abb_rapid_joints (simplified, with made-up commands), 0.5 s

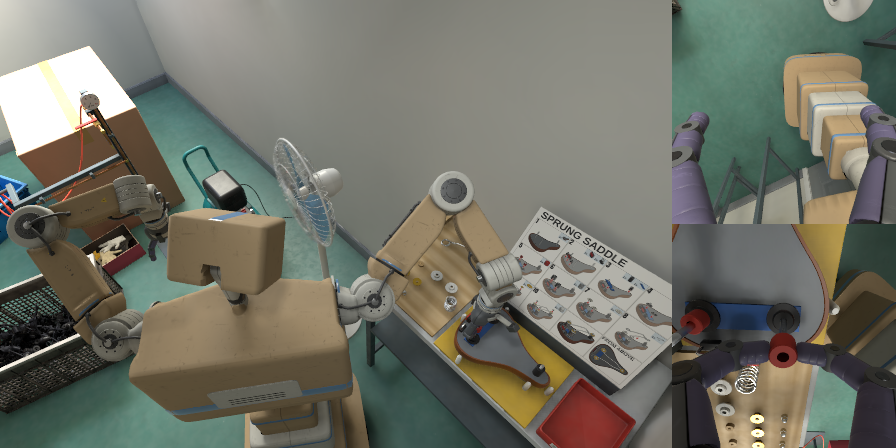R joints 131 40 81 126 58 13 -26, 24 -578 126, 0 0 -100, -55 84 0, 16, tips 0 -17 129, 0 15 130. L joints 134 34 -105 117 -83 35 -100, 331 238 264, 0 0 -100, 0 -100 0, 126, tips 0 75 146, 0 -74 147. Torso joints 499. Base. Camera -414 -197 1203, 63 -3 -77, -13 -99 -7
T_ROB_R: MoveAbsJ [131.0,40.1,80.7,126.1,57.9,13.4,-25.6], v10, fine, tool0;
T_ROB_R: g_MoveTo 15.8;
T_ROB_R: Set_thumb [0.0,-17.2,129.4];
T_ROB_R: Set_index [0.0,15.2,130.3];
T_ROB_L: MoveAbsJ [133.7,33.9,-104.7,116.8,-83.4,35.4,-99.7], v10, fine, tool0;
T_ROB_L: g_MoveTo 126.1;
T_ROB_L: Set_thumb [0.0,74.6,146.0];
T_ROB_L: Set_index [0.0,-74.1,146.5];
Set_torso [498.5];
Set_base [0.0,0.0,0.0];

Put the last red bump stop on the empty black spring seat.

T_ROB_R: MoveAbsJ [127.1,45.8,91.0,124.1,53.7,5.5,-24.6], v100, fine, tool0;
T_ROB_R: g_MoveTo 1.3;
T_ROB_R: Set_thumb [0.0,-13.1,127.4];
T_ROB_R: Set_index [0.0,8.3,127.3];
T_ROB_L: MoveAbsJ [133.6,34.0,-104.7,116.8,-83.4,35.4,-99.7], v10, fine, tool0;
Set_base [0.0,0.1,0.0];
